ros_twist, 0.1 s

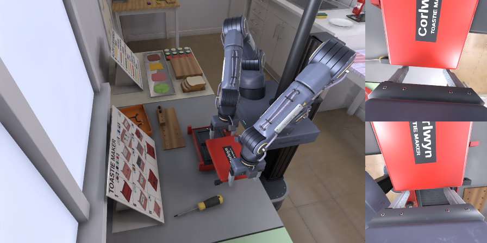R 347 179 924, 0 -3 -100, 100 0 0, 90. L 345 417 927, 0 2 -100, -100 -1 0, 90. Base. Camera 662 840 1691, -14 -71 -69, -98 20 -1

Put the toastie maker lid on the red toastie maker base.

right_twist: {linear: {x: 0.001, y: -0.047, z: -0.001}, angular: {x: 0.00, y: 0.00, z: 0.00}}
right_gripper: {position: 0.090}
left_twist: {linear: {x: 0.010, y: -0.038, z: -0.004}, angular: {x: 0.00, y: 0.00, z: 0.00}}
left_gripper: {position: 0.090}
cmd_vel: {linear: {x: 0.000, y: 0.000}, angular: {z: 0.00}}
